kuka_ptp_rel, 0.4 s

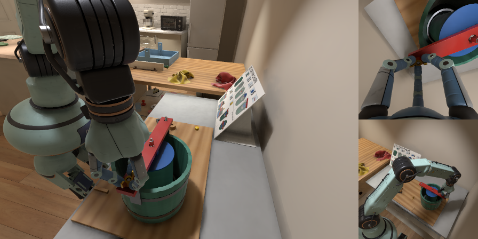R joints 45 31 82 6 61 -72, 395 -391 1020, 0 0 -100, 91 42 0, 16, tips 0 -15 147, 17 7 148, -14 7 147. Torso joints 280. Base. Camera 496 -586 1295, -3 83 -56, 100 6 4

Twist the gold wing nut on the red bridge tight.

PTP_REL {A1 -0.01, A2 -0.08, A3 0.31, A4 -0.08, A5 -0.42, A6 51.39}
GRIP(0.6)
SET_index({index_x -5.7, index_y -3.9, index_z 0.0})
